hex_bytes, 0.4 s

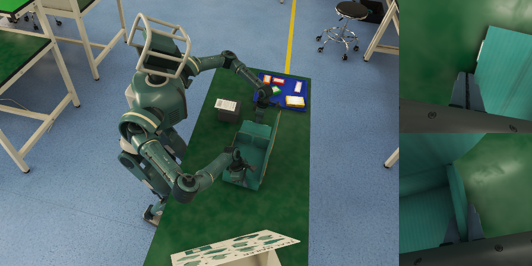R 251 1182 716, 42 89 -15, -33 0 -94, 9. L 367 1200 1138, -2 100 -5, -32 -6 -94, 3. Base. Camera 1215, 2 76 65, 100 -3 0

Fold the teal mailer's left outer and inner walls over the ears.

800800800800800800F5580992E6663DD80A802EFF800800800
